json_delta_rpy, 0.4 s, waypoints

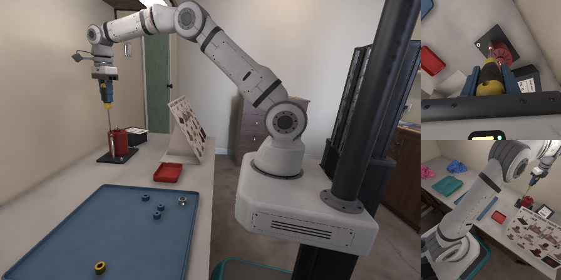R 734 -76 1053, 0 0 -100, 92 -38 0, 33. Base. Camera 156 613 1164, 19 -93 -31, -97 -22 6

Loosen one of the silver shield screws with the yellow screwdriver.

{"arm": {"position": {"x": -1.4, "y": 0.0, "z": -0.9}, "rotation": {"roll": -0.5, "pitch": 0.0, "yaw": -0.5}, "grip": 0.22}}
